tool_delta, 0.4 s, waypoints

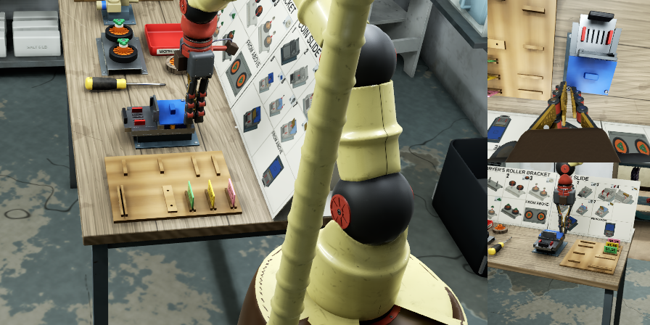R -18 1033 1561, 0 100 0, -37 0 93, 7. Base. Camera 1113, 6 60 80, 100 -10 0

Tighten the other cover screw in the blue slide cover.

R500499500500500537493 B500499500
